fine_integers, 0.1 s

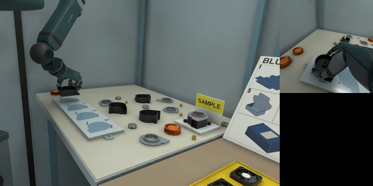R 370 18 71, 37 43 -82, 76 -65 0, 45, tips 15 5 124, 15 86 125, 6 45 63. Base. Camera -354 -562 286, 92 31 -24, 33 -94 5
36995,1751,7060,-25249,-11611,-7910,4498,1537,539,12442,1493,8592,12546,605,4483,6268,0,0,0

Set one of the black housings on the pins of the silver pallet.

37851,2669,6149,-25051,-11838,-7749,3048,1621,2702,12269,1644,6503,12354,605,4484,6310,2,0,1
